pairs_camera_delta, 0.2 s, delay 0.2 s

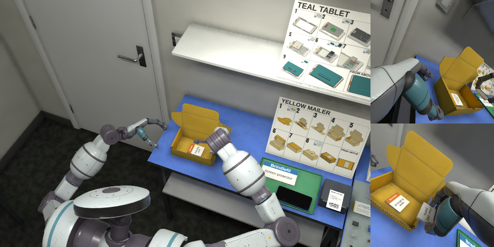R 162 114 1886, 6 61 79, 27 -77 58, 49, tips 21 22 153, 30 90 155, 6 91 154. L -129 61 2010, 88 47 11, -34 76 -56, 100, tips 21 2 153, 30 -118 155, 6 -118 154. Base. Camera 2487, -6 -61 -79

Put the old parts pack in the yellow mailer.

R: position x=-62 y=-24 z=+26 rotation rx=+0.4 ry=+2.6 rz=+3.2 grip=-15 thumb thumb_x=+1 thumb_y=+13 thumb_z=-2 index index_x=+0 index_y=-8 index_z=-2 middle middle_x=+0 middle_y=-4 middle_z=-1 | L: position x=+0 y=+0 z=+0 grip=-1 thumb thumb_x=+0 thumb_y=+0 thumb_z=+0 index index_x=+0 index_y=+0 index_z=+0 middle middle_x=+0 middle_y=+0 middle_z=+0 | base forward=+0 left=+0 turn_left=+0.0
